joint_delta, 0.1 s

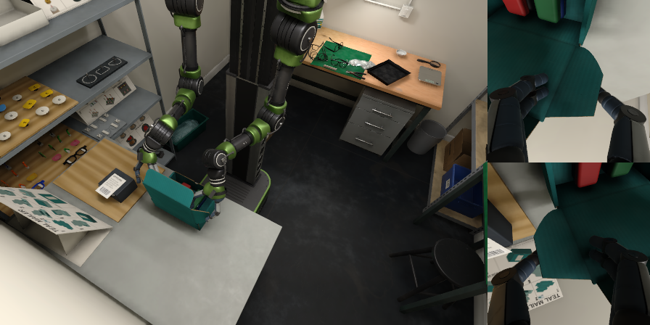R joints -15 -1 100 -34 -77 -56, 586 -137 988, 62 24 -75, -3 96 28, 63, tips 0 -41 146, 12 39 147, -12 39 146. L joints -14 -1 100 -33 -76 -57, 588 139 987, 62 -25 -75, 4 96 -29, 63, tips 0 41 146, 12 -39 147, -12 -38 146. Torso joints 787. Base. Camera 957 467 1979, -55 -24 -80, -47 88 6

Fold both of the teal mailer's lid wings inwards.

R446522483449378623497t500503500i500500500m500500500 L445522483449380627499t500498500i500500500m500499500 B500500500
